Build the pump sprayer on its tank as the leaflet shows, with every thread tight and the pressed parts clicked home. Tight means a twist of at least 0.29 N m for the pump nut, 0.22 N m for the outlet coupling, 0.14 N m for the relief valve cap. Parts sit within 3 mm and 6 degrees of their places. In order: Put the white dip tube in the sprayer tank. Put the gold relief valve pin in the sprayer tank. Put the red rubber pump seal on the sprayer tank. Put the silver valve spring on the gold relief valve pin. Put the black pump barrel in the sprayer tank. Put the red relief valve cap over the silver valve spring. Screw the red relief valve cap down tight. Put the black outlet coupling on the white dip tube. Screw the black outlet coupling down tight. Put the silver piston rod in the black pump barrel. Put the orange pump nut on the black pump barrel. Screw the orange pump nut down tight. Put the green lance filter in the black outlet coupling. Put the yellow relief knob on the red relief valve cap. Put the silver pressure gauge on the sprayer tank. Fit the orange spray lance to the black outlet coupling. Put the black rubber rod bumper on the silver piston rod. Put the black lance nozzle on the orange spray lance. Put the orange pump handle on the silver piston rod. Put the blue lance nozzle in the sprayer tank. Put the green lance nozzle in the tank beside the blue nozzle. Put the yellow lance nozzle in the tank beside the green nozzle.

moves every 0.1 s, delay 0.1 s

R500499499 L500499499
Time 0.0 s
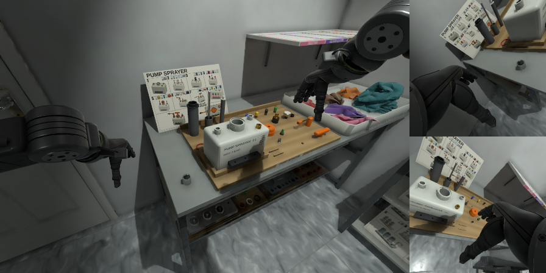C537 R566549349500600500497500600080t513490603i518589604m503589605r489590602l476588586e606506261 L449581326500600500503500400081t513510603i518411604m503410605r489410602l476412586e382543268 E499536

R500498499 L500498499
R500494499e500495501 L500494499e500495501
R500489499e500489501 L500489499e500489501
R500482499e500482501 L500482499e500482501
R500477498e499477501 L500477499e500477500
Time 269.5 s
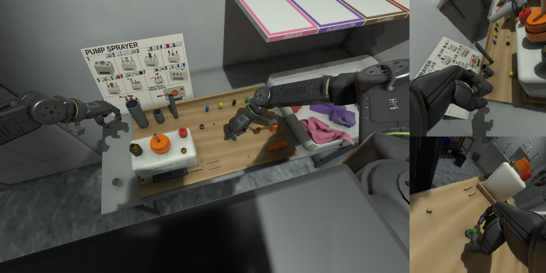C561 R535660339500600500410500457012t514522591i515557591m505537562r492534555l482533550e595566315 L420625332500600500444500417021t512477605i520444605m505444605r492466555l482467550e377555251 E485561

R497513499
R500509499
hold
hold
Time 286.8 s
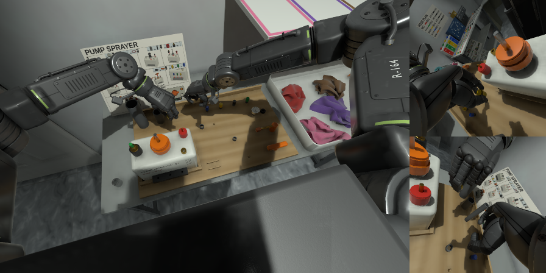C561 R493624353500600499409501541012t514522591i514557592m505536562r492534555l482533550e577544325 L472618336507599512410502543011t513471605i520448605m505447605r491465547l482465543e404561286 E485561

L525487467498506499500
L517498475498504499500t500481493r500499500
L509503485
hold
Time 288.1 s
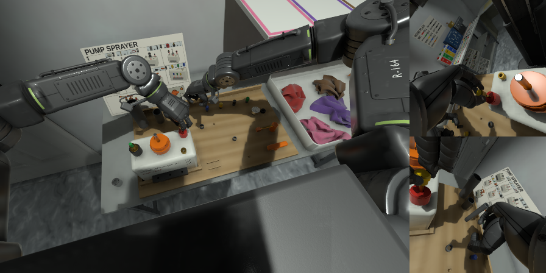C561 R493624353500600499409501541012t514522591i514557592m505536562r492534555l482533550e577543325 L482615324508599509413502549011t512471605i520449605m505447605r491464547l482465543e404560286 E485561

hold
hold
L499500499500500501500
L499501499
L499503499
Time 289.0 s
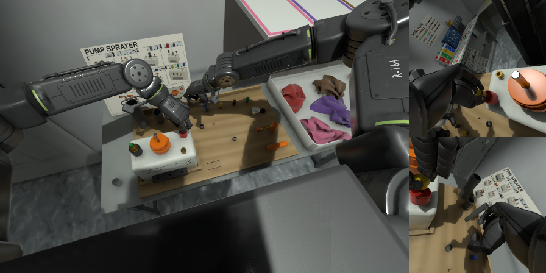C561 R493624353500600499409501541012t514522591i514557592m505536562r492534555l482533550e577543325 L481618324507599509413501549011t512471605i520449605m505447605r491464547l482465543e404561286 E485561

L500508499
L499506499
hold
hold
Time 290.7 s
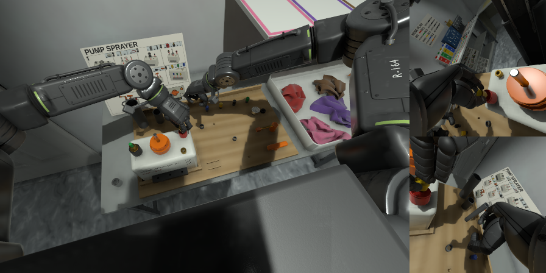C561 R493624353500600499409501541012t514522591i514557592m505536562r492534555l482533550e577543325 L481618324507599509413501549013t512473605i520447605m505446606r491466553l482467548e404562286 E485561

Li500501500r500500501
R501500497 Lt500497500m500502500
R508505490 Lt500499500m500501500
R516512482 L500497498t500501500i500500499m500499500r500500499l500500499
R526519475 L500491498500498500500t500501500i500499500
R531523471 L498485497499494500500t500502500i500498500m500498500e495489498
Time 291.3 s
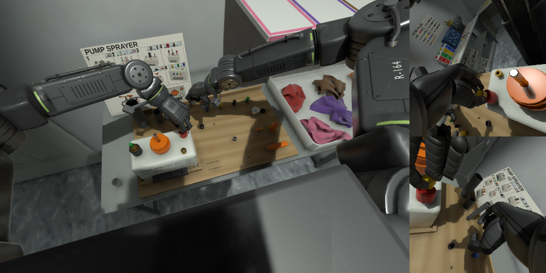C561 R497627350500600499409501541012t514522591i514557592m505536562r492534555l482533550e582546323 L481618324507599509413502549015t512474605i520447605m505445606r491466553l482467547e404561286 E485561

R529521473 L493483494498487501500t500503499i500497500m500497499
R522517478 L486483491496480501500t500508499i500492500m500493499r500500502l500500501
R512510486 L480484487495475501500i500494500m500496499l501501502
L475484485495473501500
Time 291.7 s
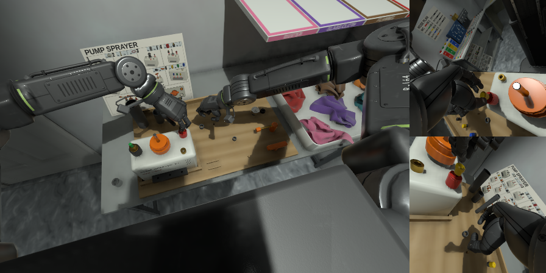C561 R506634341500600499409500541012t514522591i514557592m505536562r492534555l482533550e590552319 L477611322504600506404502529027t512480604i520441605m506440605r492466553l482467548e397556282 E485561

L473485483495473502500r500500502l500500501
L473485482495474502500l500500501e473481471
L476486483496479501500l500500501
L481488485497484501500
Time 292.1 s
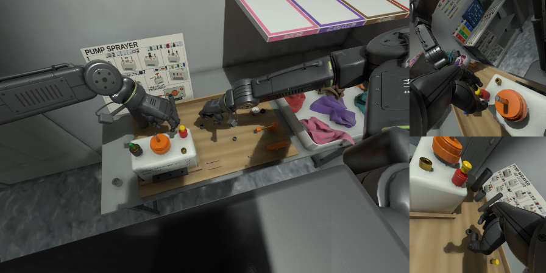C561 R507635341500600499409501541012t514522591i514557592m505536562r492534555l482533550e591552319 L469607317501600502400501501030t512482604i520440605m506439605r492466555l482467549e388550271 E485561

L488493490498491501500
L494497495t501500500
hold
L500499500500500500500
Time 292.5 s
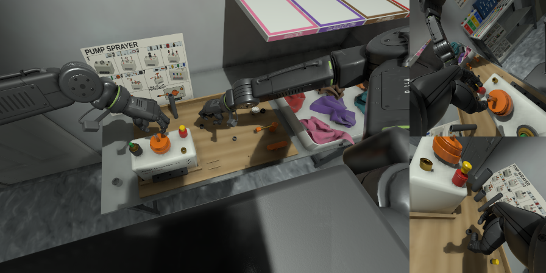C561 R507634341500600499409501541012t514522591i514557592m505536562r492534555l482533550e591552319 L464605314500600500401500490030t513482604i520440605m506439605r492466555l482468550e385548267 E485561

hold
hold
B499494503
B498484509
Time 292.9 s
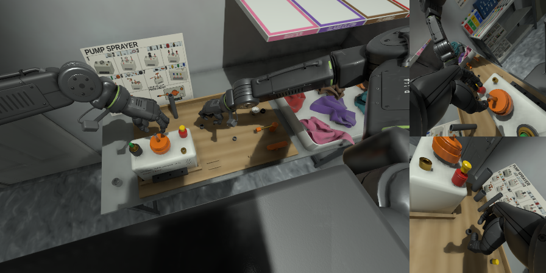C561 R507634341500600499409501541012t514522591i514557592m505536562r492534555l482533550e592552319 L465604314500600500401500490030t513482604i520440605m506439605r492466555l482468550e386548267 E485561

B496473516
B495463521
B494453526
B493446530
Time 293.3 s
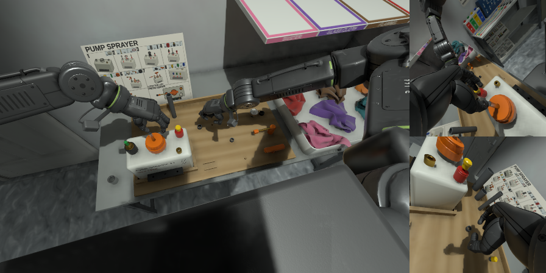C561 R508634341501600499409501541012t514522591i514557592m505536562r492534555l482533550e595552320 L465604314500600500401500490030t513482604i520440605m506439605r492466555l482468550e389548267 E485561

B493441533
B493438534
B492437535
B492439534
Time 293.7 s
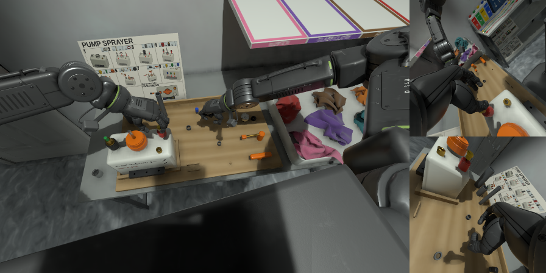C561 R507634341500600499409501541012t514522591i514557592m505536562r492534555l482533550e593552321 L465604314500600500401500490030t513482604i520440605m506439605r492466555l482468550e388548266 E485561

B493443532
B494449528
B495457524
B496467519
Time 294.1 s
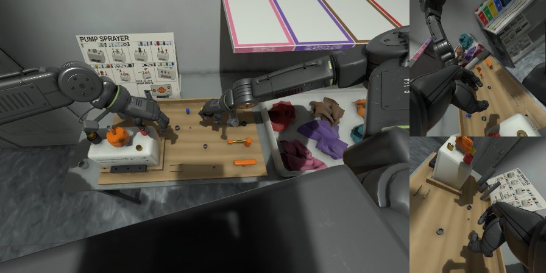C561 R506635341500600499409500541012t514522591i514557592m505536562r492534555l482533550e590552319 L464604314500600500401500490030t513482604i520440605m506439605r492466555l482468550e384548267 E485561

B497477513
B498489506
hold
hold
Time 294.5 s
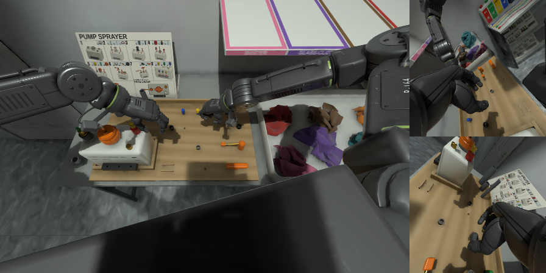C561 R506635341500600499409501541012t514522591i514557592m505536562r492534555l482533550e589552319 L464604314500600500401500490030t513482604i520440605m506439605r492466555l482468550e383548267 E485561

hold
hold
hold
R491487496 Lt500504500i499496500m500496500
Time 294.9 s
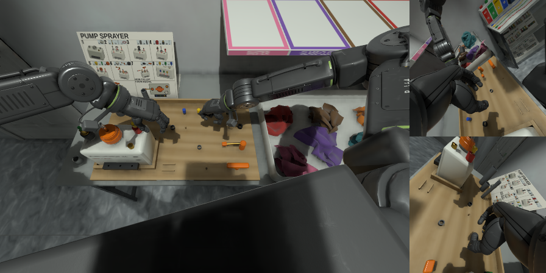C561 R507634341501600499409501541012t514522591i514557592m505536562r492534555l482533550e592552319 L465604314500600500401500490030t513482604i520440605m506439605r492466555l482468550e385548267 E485561

R477473492 Lt500510500i499490500m500490500
R464459486
R457452481
R455448480e472476513
